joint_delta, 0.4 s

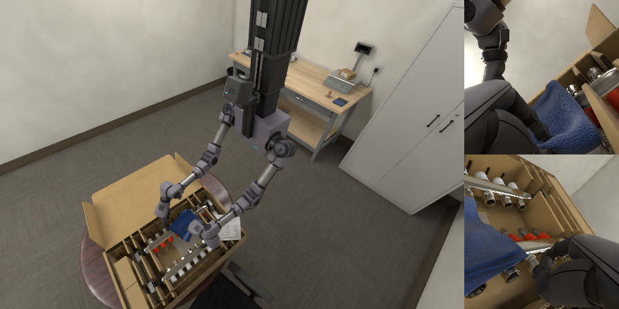R joints 45 -15 45 2 -55 -31, 700 -81 125, 6 -9 -99, 82 58 0, 0, tips 33 78 94, 26 110 121, 5 40 64, -11 37 59, -27 36 54. L joints 33 0 60 63 -79 -87, 597 74 104, 17 -43 -89, -13 88 -45, 1, tips 15 -32 125, 21 -51 126, 5 -45 63, -12 -43 56, -28 -40 51. Torso joints 496. Base. Camera 717 580 1338, -43 -50 -75, -77 64 1

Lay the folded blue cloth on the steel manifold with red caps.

R501501486505509500500t500500500i500501500m500500499r500500500l500500500 L498500512498495508499t502483495i499515494m500500500r500500500l500500500
